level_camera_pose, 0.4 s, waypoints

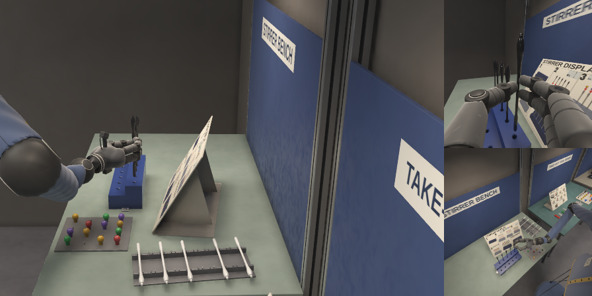R -274 644 1772, 42 0 91, 91 0 -42, 0, tips 0 -12 176, 15 11 178, -15 11 178. Base. Camera 866, 1 34 94, 100 -3 0
R432661693542500591591500458000t500500500i500500500m500500500 B500500500

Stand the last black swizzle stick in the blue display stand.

R431668693542500591591500458000t500516493i500488495m500487494
